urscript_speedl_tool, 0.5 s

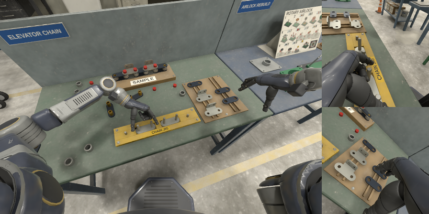R 368 394 325, 0 100 0, -43 0 90, 96, tips 15 -12 123, 21 106 124, 4 106 125, -13 107 122, -28 104 102. L -73 527 271, 21 73 -65, -95 0 -30, 69, tips 15 10 123, 15 -104 124, 6 -43 74, -10 -40 66, -22 -39 60. Base. Head 0 54. Camera 1436, 0 81 58, 100 0 0

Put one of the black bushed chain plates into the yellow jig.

speedl(in_tool([0.000, 0.000, 0.000, 0.00, 0.00, 0.00]), a=5) # right
rq_move(0) # right
set_thumb([0.000, 0.000, 0.000]) # right
set_index([0.000, 0.000, 0.000]) # right
set_middle([0.000, 0.000, 0.000]) # right
set_ring([0.000, 0.000, 0.000]) # right
set_little([0.000, 0.000, 0.000]) # right
speedl(in_tool([0.059, -0.001, -0.064, 0.00, 0.00, 0.00]), a=5) # left
rq_move(72) # left
set_thumb([0.000, 0.000, 0.000]) # left
set_index([0.000, 0.000, 0.000]) # left
set_middle([0.000, 0.000, 0.000]) # left
set_ring([0.000, 0.000, 0.000]) # left
set_little([0.000, 0.000, 0.000]) # left
set_base([0.000, 0.000, 0.000])
set_head([0.00, 0.00])
